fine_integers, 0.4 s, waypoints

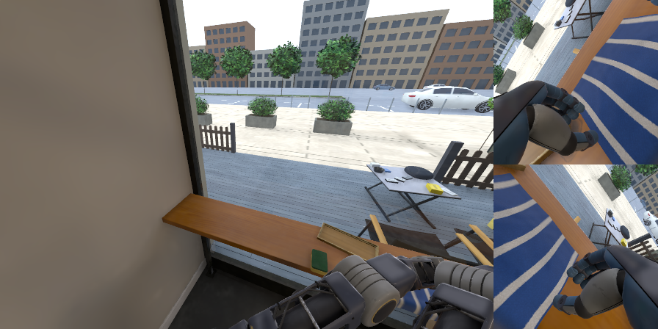R 728 -594 57, 3 1 -100, 100 -3 3, 28, tips 13 19 105, 18 60 105, 3 60 105, -10 60 102. L 734 -406 57, 3 0 -100, -99 16 -3, 28, tips 13 -19 104, 18 -60 105, 3 -60 105, -10 -60 102. Head 21 26. Camera 148 32 743, 84 32 -44, 36 -93 0
72809,-59407,5678,22435,21811,382,2823,1291,1894,10469,1765,5956,10522,341,5999,10518,-1045,6017,10237,73418,-40550,5735,-20238,23766,-296,2846,1277,-1872,10404,1763,-5958,10521,349,-5997,10502,-1047,-6028,10229,3672,4558

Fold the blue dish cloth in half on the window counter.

74285,-59486,1338,22455,21683,328,2872,1282,1869,10420,1762,5877,10541,338,5992,10499,-1049,6053,10236,74997,-40520,1343,-20550,23501,-280,2854,1290,-1858,10406,1761,-5879,10541,346,-5981,10496,-1050,-6044,10228,3672,4558
